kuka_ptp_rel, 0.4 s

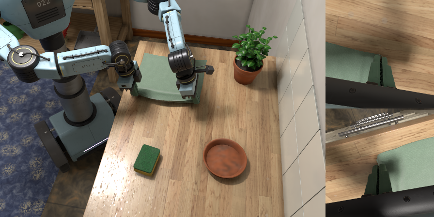R joints 80 -9 -88 63 75 -79 28, 471 146 943, 11 15 -98, -70 72 3, 2. L joints 82 31 -90 58 67 -77 -105, 638 318 944, 25 23 -94, 70 -71 1, 2. Torso joints 319. Camera 1149 -195 1877, -48 33 -81, 57 82 0

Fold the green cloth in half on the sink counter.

R: PTP_REL {A1 4.49, A2 0.05, A3 3.94, A4 8.73, A5 2.30, A6 -0.30, A7 8.00}
R: GRIP(0.0)
L: PTP_REL {A1 6.29, A2 10.66, A3 0.50, A4 12.80, A5 4.60, A6 -6.75, A7 -0.41}
L: GRIP(0.0)
